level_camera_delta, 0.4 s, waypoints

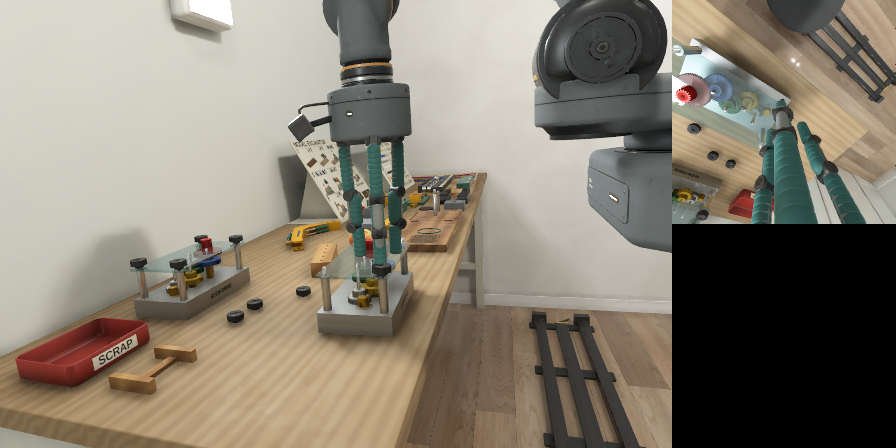R 43 143 559, 0 100 0, 86 0 -52, 38. Base. Camera 1062, -2 19 98, 100 8 0

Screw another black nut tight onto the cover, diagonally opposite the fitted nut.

R451492568500432500505
